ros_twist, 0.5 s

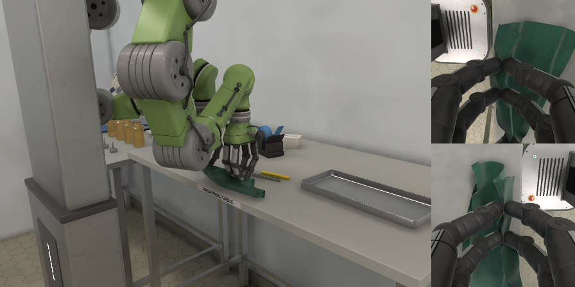R 326 -80 946, 0 0 -100, -100 0 0, 0, tips 19 -6 148, 18 9 148, -18 7 148, -18 -7 148. L 313 62 959, 0 0 -100, 100 0 0, 0, tips 18 7 147, 18 -8 147, -18 -9 147, -18 5 147. Base. Camera -350 -847 1321, 59 76 -27, 78 -62 -4

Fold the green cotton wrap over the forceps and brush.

right_twist: {linear: {x: -0.053, y: -0.004, z: -0.047}, angular: {x: 0.00, y: 0.00, z: 0.00}}
right_gripper: {position: 0.000}
right_thumb: {thumb_x: 0.000, thumb_y: 0.000, thumb_z: 0.000}
right_index: {index_x: 0.000, index_y: 0.000, index_z: 0.000}
right_middle: {middle_x: 0.000, middle_y: 0.000, middle_z: 0.000}
right_ring: {ring_x: 0.000, ring_y: 0.000, ring_z: 0.000}
left_twist: {linear: {x: -0.041, y: 0.000, z: -0.052}, angular: {x: 0.00, y: 0.00, z: 0.00}}
left_gripper: {position: 0.000}
left_thumb: {thumb_x: 0.000, thumb_y: 0.000, thumb_z: 0.000}
left_index: {index_x: 0.000, index_y: 0.000, index_z: 0.000}
left_middle: {middle_x: 0.000, middle_y: 0.000, middle_z: 0.000}
left_ring: {ring_x: 0.000, ring_y: 0.000, ring_z: 0.000}
cmd_vel: {linear: {x: 0.000, y: 0.000}, angular: {z: 0.000}}
